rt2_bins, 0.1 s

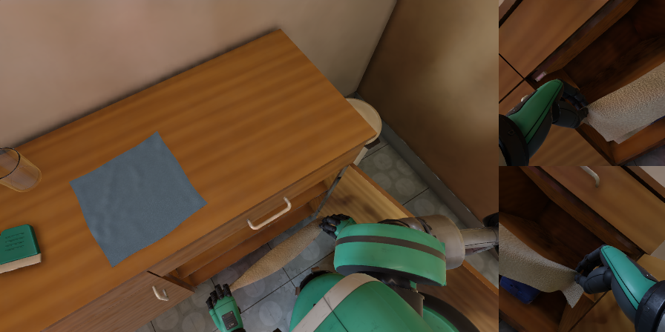R 199 -362 482, 54 -32 -78, 67 -40 63, 0, tips 17 42 123, 23 58 126, 4 55 126, -13 49 122, -28 51 110. L 470 -90 478, 36 -44 -82, -52 63 -57, 0, tips 17 -44 121, 23 -59 126, 4 -59 126, -12 -51 122, -28 -54 109. Camera 372 -41 1518, 11 -42 -90, -97 -24 -1

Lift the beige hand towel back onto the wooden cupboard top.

0 128 128 128 128 128 128 255 128 128 128 128 128 128 128 128 128 128 128 128 128 128 128 128 128 128 128 128 128 255 128 128 128 128 128 128 128 128 128 128 128 128 128 128 128
